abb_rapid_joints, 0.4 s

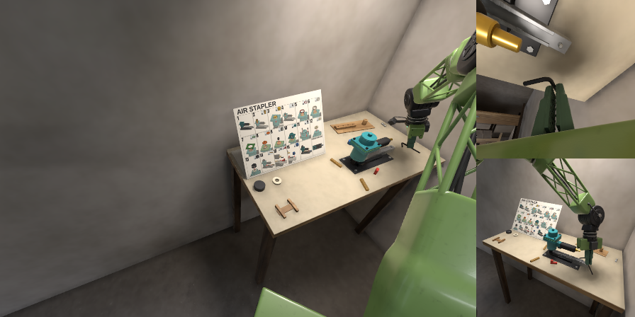R joints 8 48 84 -25 48 101, 963 -211 68, -1 -32 -95, 100 -3 0, 5. Torso joints 588. Base. Head 23 45. Camera 15 227 692, 65 28 -71, 40 -92 0
MoveAbsJ [8.4,48.1,84.5,-25.3,47.8,100.5], vmax, fine, tool0;
g_MoveTo 4.8;
Set_torso [588.5];
Set_base [0.0,0.0,0.0];
Set_head [23.3,44.9];

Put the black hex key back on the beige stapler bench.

MoveAbsJ [7.8,56.6,71.6,-31.2,68.7,128.0], vmax, fine, tool0;
g_MoveTo 0.0;
